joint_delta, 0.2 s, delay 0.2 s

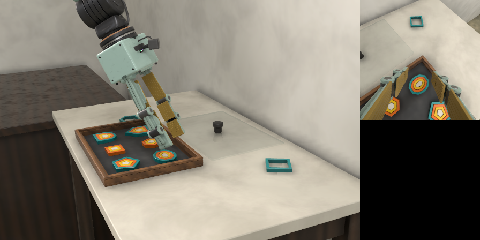R joints 5 60 88 -62 20 97, 1011 -181 75, 33 -33 -88, -70 -71 0, 68. Torso joints 230. Camera 647 -1132 459, 36 87 -33, 92 -39 -3

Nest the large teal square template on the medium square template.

R540545351756525150501
